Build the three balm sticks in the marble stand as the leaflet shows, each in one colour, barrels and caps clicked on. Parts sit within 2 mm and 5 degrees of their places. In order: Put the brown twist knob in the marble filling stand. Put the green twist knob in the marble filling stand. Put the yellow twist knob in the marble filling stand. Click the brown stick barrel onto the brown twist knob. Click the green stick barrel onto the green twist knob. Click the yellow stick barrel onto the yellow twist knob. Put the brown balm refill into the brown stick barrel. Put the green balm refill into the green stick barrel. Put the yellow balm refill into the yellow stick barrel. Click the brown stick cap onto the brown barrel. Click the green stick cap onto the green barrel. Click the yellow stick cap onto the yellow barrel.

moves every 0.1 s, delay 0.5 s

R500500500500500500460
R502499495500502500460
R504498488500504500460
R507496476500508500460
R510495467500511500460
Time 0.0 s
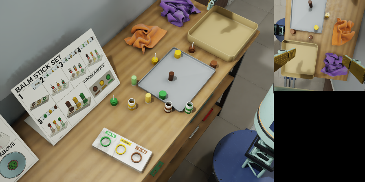C554 R563737554498600499421499561176e615563497

R511494462500513500460
R510494463500513500460
R508496471499510500460
R506497480498507499460
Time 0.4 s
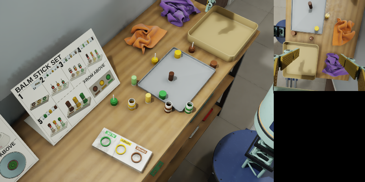C554 R564736549498600500424499565141e616561494

R504498489498504499460
R501500496498502499467
R501500499499500500500
hold
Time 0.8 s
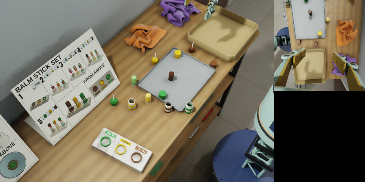C554 R568734535497600502437497578098e621555484

hold
hold
R499502500
R500506500e499507501
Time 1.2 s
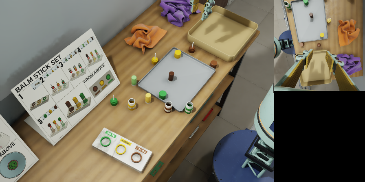C554 R569734532498600500440498580050e621555482

R500513500e500514500
R500520500e500521500
R500525500e498524501
R500528500e497525503
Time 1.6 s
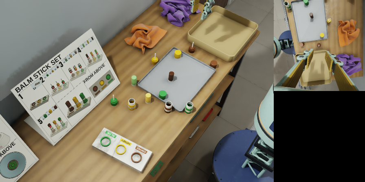C554 R569734532498600500440499580050e621555483

R500526500e498523502
R500522500e500522500
R500521500e501522499
R500521500e501522499
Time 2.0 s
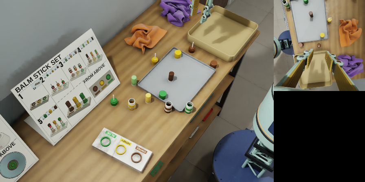C554 R569741532498600500440499580050e621562483

R500522500e500522500
R500522500e500522500
R500523500e499523501
R500522500e500522500
